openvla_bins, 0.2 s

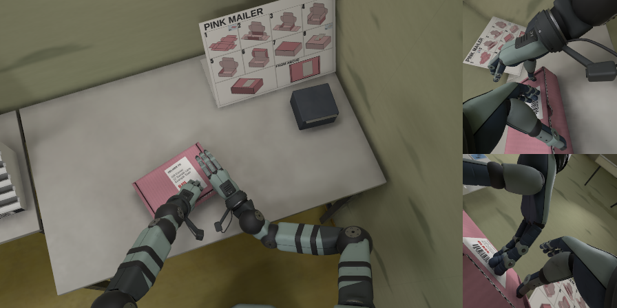R -72 42 1285, -48 -50 72, -35 -65 -68, 81, tips 12 -4 104, 18 89 104, 4 89 105, -11 90 102. L -113 140 1285, -7 35 93, -42 84 -35, 81, tips 12 11 103, 18 -89 104, 5 -84 106, -11 -90 102. Base. Camera 2143, 0 -33 -95

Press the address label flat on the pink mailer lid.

128 128 128 128 128 128 255 128 128 128 128 128 128 128 128 128 128 128 128 128 120 130 128 128 128 255 128 128 128 128 128 128 128 127 128 128 128 128 128 128 128
